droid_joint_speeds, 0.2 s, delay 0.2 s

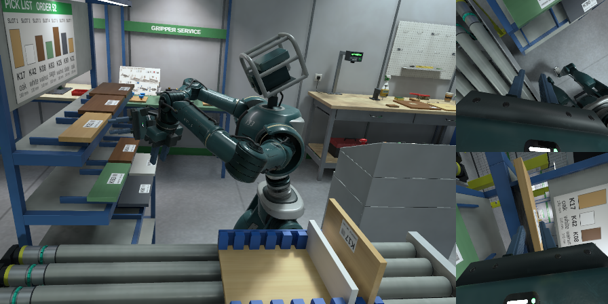R joints 108 17 -109 98 12 -60 16, 625 37 1198, 95 29 -7, 8 0 100, 30. L joints 114 59 -89 109 107 -89 7, 444 226 1158, 21 -21 -96, -70 -71 0, 30. Torso joints 421. Base. Camera 366 1203 1580, -14 -92 -37, -99 11 8

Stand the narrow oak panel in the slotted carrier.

[-0.05, -0.11, -0.05, -0.43, -0.04, 0.31, 0.05, 0.73, -0.01, 0.01, 0.00, 0.01, -0.01, 0.01, 0.00, 0.73, 0.004, 0.000, 0.000, 0.00]
